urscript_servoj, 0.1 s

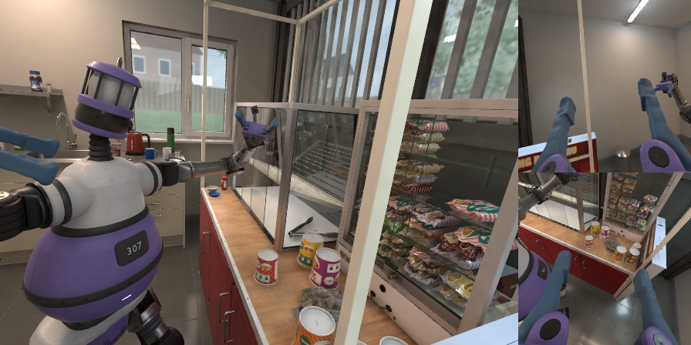R joints 85 66 -23 102 -54 89 -4, 392 -298 1338, 37 82 -44, 88 -46 -10, 100. L joints 87 67 -55 112 -5 14 -55, 480 197 1401, 41 -80 43, -91 -38 16, 100. Torso joints 206. Camera 803 -479 1427, -40 88 -25, 90 43 8
servoj([1.4812, 1.1593, -0.4085, 1.7716, -0.9390, 1.5451, -0.0671]) # right
rq_move(0) # right
servoj([1.5221, 1.1648, -0.9611, 1.9554, -0.0902, 0.2390, -0.9685]) # left
rq_move(0) # left
set_torso([0.206])

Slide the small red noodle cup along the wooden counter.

servoj([1.4802, 1.1595, -0.4083, 1.7719, -0.9389, 1.5447, -0.0674]) # right
servoj([1.4938, 1.1681, -1.0344, 2.0149, -0.0678, -0.0420, -0.9772]) # left
